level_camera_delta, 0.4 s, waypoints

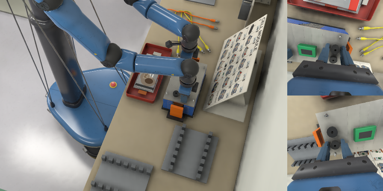R 159 1556 860, 0 100 1, 32 -1 95, 37. L 173 1557 1031, 0 100 0, 32 0 95, 37. Base. Camera 1677, -1 87 48, 100 2 0

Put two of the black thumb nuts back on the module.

R500500500499501500463 L499499500500500500463 B500500500
